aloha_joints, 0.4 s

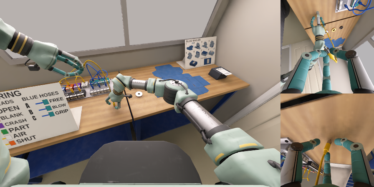R joints 78 -6 -92 68 -123 74 75, 526 192 35, 10 36 -93, -93 37 4, 45, tips 0 -30 146, 27 16 146, -26 15 147. L joints 147 -12 129 115 44 97 -69, 470 270 352, 41 -49 -77, 77 64 0, 6, tips 0 16 146, 5 -7 143, -6 -7 143. Torso joints 391. Base. Head 0 46. Camera 107 2 577, 69 0 -72, 0 -100 0
[2.574, -0.207, 2.243, 2.000, 0.777, 1.698, -1.212, 0.04, 0.000, 0.016, 0.146, 0.005, -0.007, 0.143, -0.006, -0.007, 0.143, 1.353, -0.098, -1.599, 1.182, -2.138, 1.297, 1.317, 0.32, 0.000, -0.030, 0.146, 0.027, 0.016, 0.146, -0.026, 0.015, 0.147, 0.391, 0.000, 0.000, 0.000, 0.001, 0.800]

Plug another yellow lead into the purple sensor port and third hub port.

[2.574, -0.206, 2.243, 1.999, 0.777, 1.699, -1.212, 0.06, 0.000, -0.007, 0.133, -0.014, 0.008, 0.127, 0.013, 0.007, 0.128, 1.351, -0.098, -1.600, 1.181, -2.140, 1.294, 1.318, 0.17, 0.000, -0.022, 0.145, 0.018, 0.011, 0.145, -0.017, 0.010, 0.145, 0.391, 0.000, 0.000, 0.000, 0.002, 0.800]
